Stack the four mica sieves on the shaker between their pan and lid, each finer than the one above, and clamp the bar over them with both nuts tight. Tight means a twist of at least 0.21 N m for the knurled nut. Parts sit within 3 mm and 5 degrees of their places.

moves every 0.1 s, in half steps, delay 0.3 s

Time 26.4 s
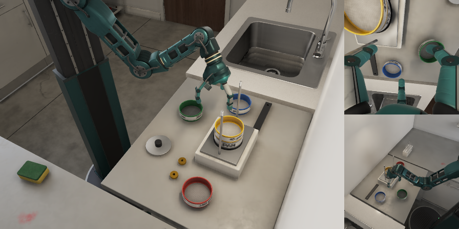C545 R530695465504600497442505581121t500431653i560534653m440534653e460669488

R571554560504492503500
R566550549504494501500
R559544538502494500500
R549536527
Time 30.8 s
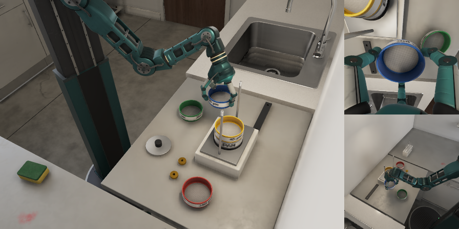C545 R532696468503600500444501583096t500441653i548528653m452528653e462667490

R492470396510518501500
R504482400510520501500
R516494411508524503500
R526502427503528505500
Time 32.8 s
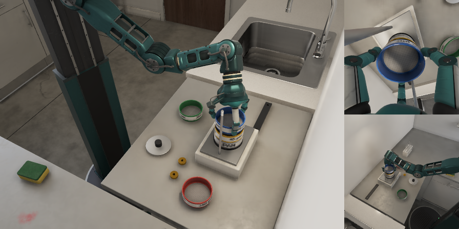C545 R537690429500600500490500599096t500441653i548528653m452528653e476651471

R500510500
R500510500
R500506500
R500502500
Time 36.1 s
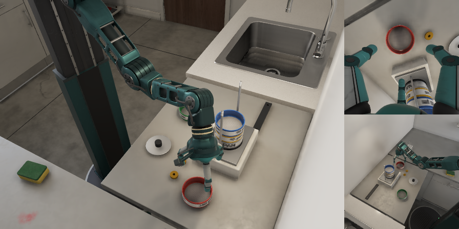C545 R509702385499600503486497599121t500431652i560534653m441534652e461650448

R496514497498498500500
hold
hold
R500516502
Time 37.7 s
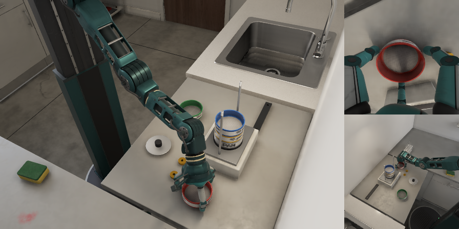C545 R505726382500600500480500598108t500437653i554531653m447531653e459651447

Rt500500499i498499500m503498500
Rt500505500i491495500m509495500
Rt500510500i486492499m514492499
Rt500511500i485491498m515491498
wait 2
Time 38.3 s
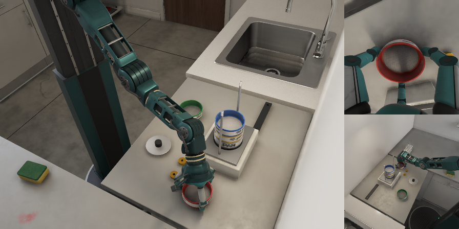C545 R505726382500600500480500598097t500440652i548528653m452528653e459651447

R500490500
R502478500
R520462503500498498500
R540450505502496498500
R559438508502494498500
R573432512501494496500
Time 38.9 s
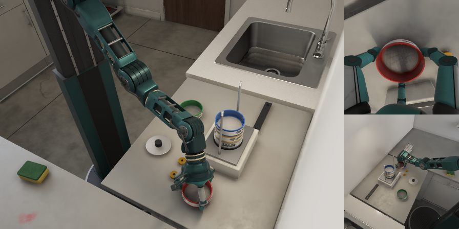C545 R505724382500600500480500598096t500441652i548528653m453527652e458652447

R580428519501494496500
R584426524499494496500
R585426530
R586428534496496497500
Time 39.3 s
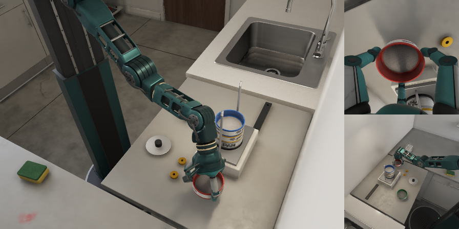C545 R516713384502600501476500597096t500441652i548528653m453527652e465646447

R585428540495496495500
R580432547495498495500
R569436556496502497500
R556440562498504500500
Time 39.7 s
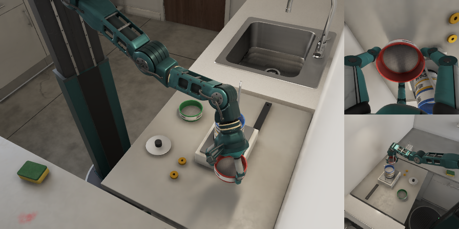C545 R534698389504600499473502596096t500441652i548528653m453527652e476632447

R535450571499508504500
R514460575501512504500
R489474577503514506500
R470486575505514507500
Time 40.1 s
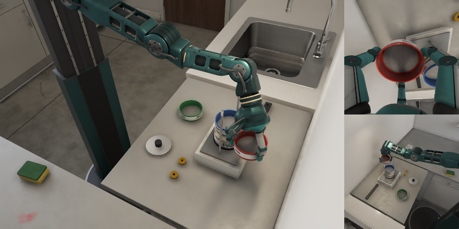C545 R549684401506600496474505596096t500441652i548528652m453527652e485622454

R454498572505512507500
R442508567503512505500
R442514557504510503500i487491499m514491499
R450516544504508501500i487491499m514491499
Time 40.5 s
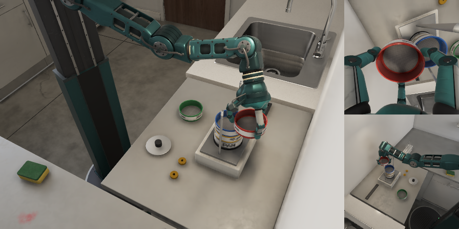C545 R548678418502600498484502599096t500441652i548528652m453527652e484636465

R469510522i487491499m514491499
R487506506i487491499m514491498
Ri487491499m514491498
R498502498502500502500i487491499m514491498
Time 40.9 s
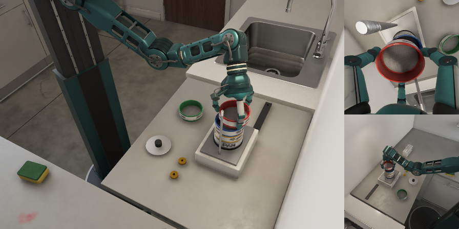C545 R538680429501600499490501599096t500441652i548528653m453527653e479647470

Ri487490499m513491499
Ri487490499m513491499
R500502502i487490499m513491499
R500506500i487490498m514490498
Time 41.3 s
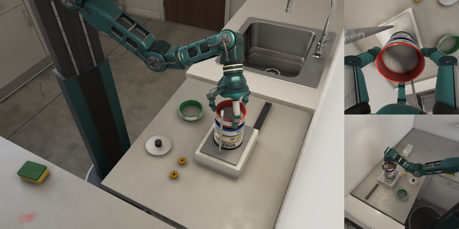C545 R537681429500600500490500600096t500441652i548528653m453527652e478648470

R500510500i487490499m514490498
R498510500i487490499m513490498
R498510500i487490499m513490499
R500510500i487490499m513490499
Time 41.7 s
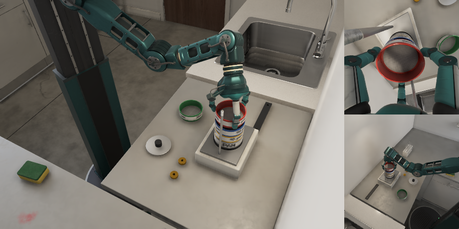C545 R537682429500600500490500600096t500441652i548528652m453527653e478648470

R500510500i487490498m513490498
R500508500i487490499m513490498
R500504500i487490499m513490498
Ri487490499m513490499
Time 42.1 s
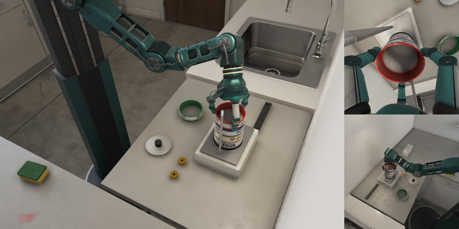C545 R537684429500600500490500600096t500441652i548528653m453527653e477649470

Ri487490499m513490499
Ri487490499m513490499
R498502500t500508500i490492499m510492499
Rt500503500i497497500m503497500
Rt500499500i501500500m499500500
R500502500500500500500t500499500i501501500
R500498500t500498500i502501500m499501500
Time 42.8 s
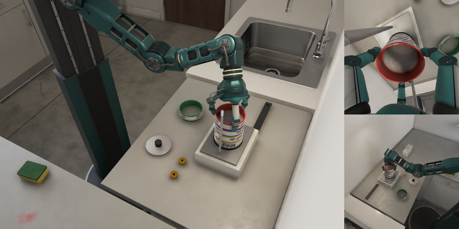C545 R537685429500600500490500600096t500441652i548528653m453527653e477649470

R500488500t500498500i502501500m498501500
R502474502t500495500i506503500m494504500
R507454509496506497500t500494500i507504500m492505500
R509440521495512493500t500501500i502501500m498501500
R506440541495512491500t500499500i504502500m496502500
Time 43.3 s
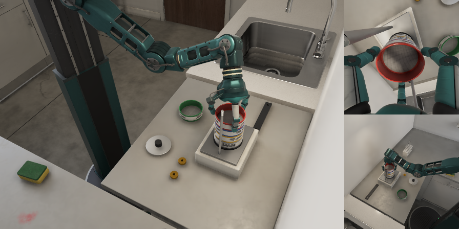C545 R536684429500600500490500600101t500438652i550529653m451529653e477649470

R500450557493512491500t500501500i501501500m499501500
R482472572493510491500t500497500i504502500m496502500
R465494580495506493500t500499500i502501500m498501500
R450518582496500497500t500497500i503502500m498501500
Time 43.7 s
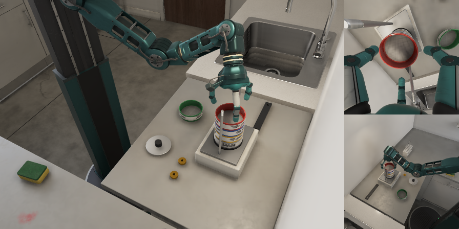C545 R538673434504600497497503600111t500435652i555532653m445532653e480647473

R445538579496498499500m498501500
R441558577495494503500t500498500
R444570573499492506500
R447580565503492506500
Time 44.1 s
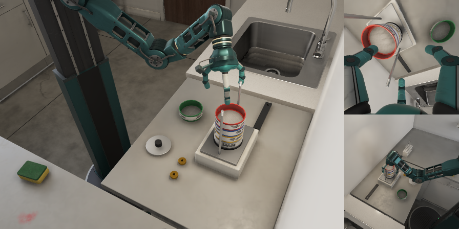C545 R532671450510599492501508600118t500433652i558534653m442533653e476655483

R450586558505494507500
R451590552507494509500
R451592548509494509500
R453592546509494507500
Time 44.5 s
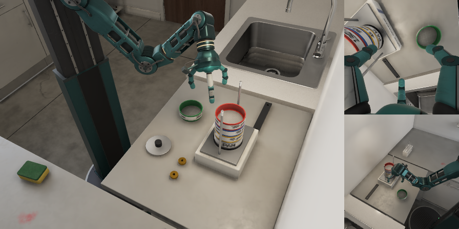C545 R521685465508599491497509600121t500431653i559534653m441534653e462668492

R458590543507496505500
R463578535505496505500
R470564528505498505500
R484536516
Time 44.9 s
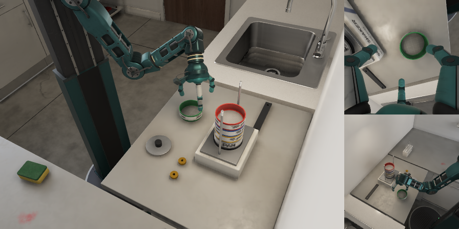C545 R510704476502600496492504600121t500431653i559534653m441534653e448675495

hold
R500500500
hold
R500502500
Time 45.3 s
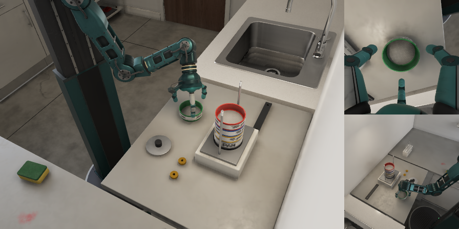C545 R504717482500600500491500600121t500431653i559534653m441534653e440678497

R502516500
R502530500t500501500i499500500m501500500
R502536500
R500534500t500504500i498499500m502499500
R500526500t500502500
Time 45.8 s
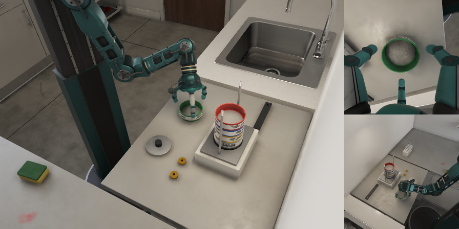C545 R504719482500600500491500600121t500431653i559534653m441534653e439679497

R500516500t500506501i493496501m507496501
R500506500t500499500i500500499m500500499
R500502500t500503500i495497500m505497500
Rt500499499i501501499m499501499
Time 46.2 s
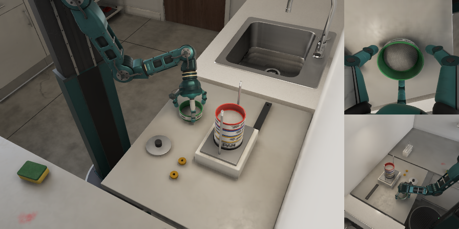C545 R504725482499600500491500600117t500434652i558534653m442534653e438679497

Rt500505500i496498500m504498500
Rt500510500i496498500m504498500
hold
Rt500497500i496497500m504498500
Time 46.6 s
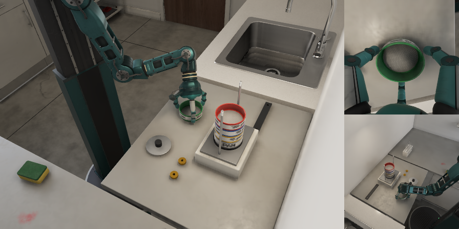C545 R505726482500600500491500600110t500436652i554531652m446531653e438679497

Ri499500500m504498500
Rt500497500i498499500m502499500
Rt500506500i493496500m507496500
Rt500511500i487492500m513493500
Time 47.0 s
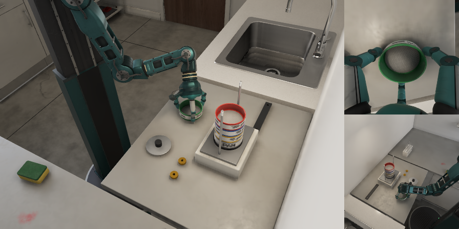C545 R505726482500600500491500600101t500441653i551529652m449529653e438679497

Rt500511500i484491499m515491499
hold
hold
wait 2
R500490500
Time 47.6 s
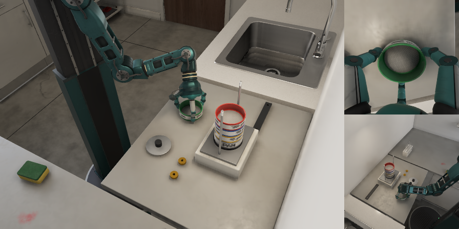C545 R505726482500600500491500600096t500443653i549528653m452528653e438679497

R500476498500498500500
R502454488500496500500
R504436474500492500500
R509420463500488498500
R510410455500486498500
R513404447500484498500
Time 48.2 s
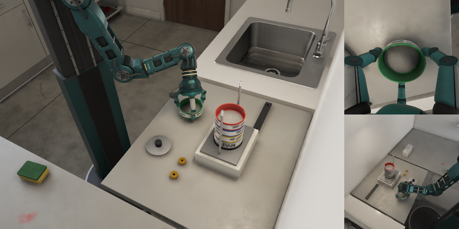C545 R505721481500600500489500599096t500443653i549528653m452528653e439679496

R514404441498484498500
R517404438498484498500
R521404434498486498500
R526410431500486498500
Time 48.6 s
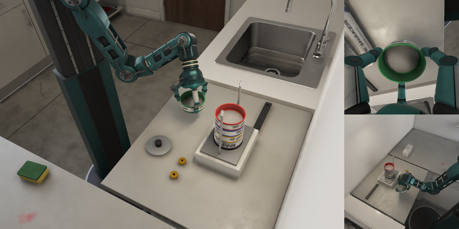C545 R507701470502600500478500598096t500443653i549528653m452528653e447676492

R530416427500488498500
R539428421500494498500
R548438416500498498500
R556454415502504498500
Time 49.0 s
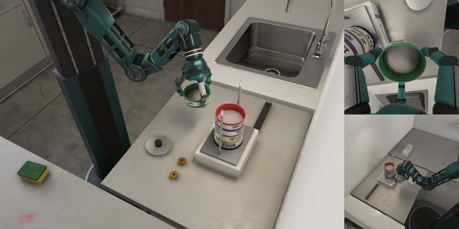C545 R511684458503600500469501595096t500443653i549528653m452528653e456671486

R559472419504510501500
R560490427504520501500
R561504440502526502500
R559516466495528503500
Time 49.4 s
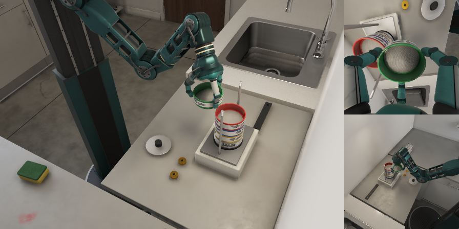C545 R520671441504600501467500594096t500443653i549528653m452528653e469659474

R552520491493526505500
R532516504494518503500
hold
hold
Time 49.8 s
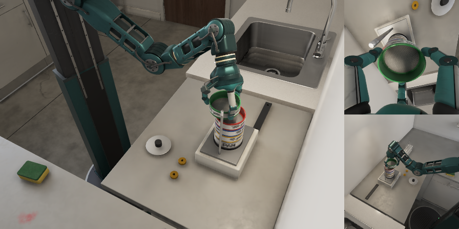C545 R533671428501600503483498598096t500443653i549528653m452528653e478647467

hold
Ri485493499m515493499
Ri485493499m515493499
R502502502i485493499m515493499
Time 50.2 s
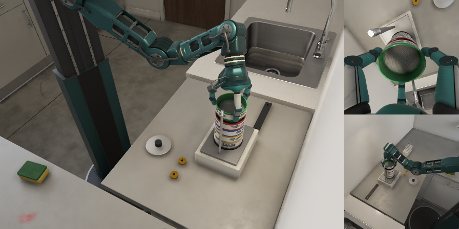C545 R537673429500600500491500600096t500443653i549528653m452528653e480644469

R502504502i485493499m515493499
R500506502i485493499m515493499
R498508500i485493499m515493499
R498510500i485493499m515493499
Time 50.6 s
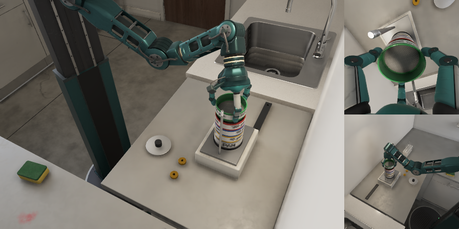C545 R537673429500600500491500600096t500443653i549528653m452528653e480645469

R500510500i485493499m515493499
R500508500i485493499m515493499
R500508500i485493499m515493499
R500506500i485493499m515493499
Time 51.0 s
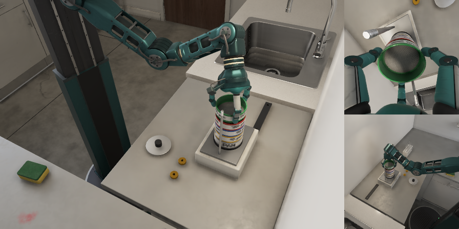C545 R537675429500600500491500600096t500443653i549528653m452528653e480645469

Ri485493499m515493499
Ri485493499m515493499
Ri485493499m515493499
Ri485494499m515493499
